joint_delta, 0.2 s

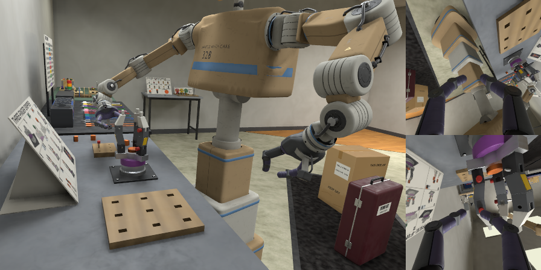R joints 43 45 -71 61 -31 53 -47, 435 -199 186, 20 95 -23, -93 26 25, 26, tips 0 -21 146, 0 21 147. L joints 89 67 -128 71 -62 55 -133, 265 429 188, -19 -67 -72, 74 -57 34, 25, tips 0 21 146, 0 -20 147. Torso joints 665. Base. Camera 822 789 422, -63 -73 -24, -77 64 8

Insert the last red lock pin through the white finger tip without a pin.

R458537558564495445560501t500500500i500500500 L500501500501500499500500i500500500 B500500500
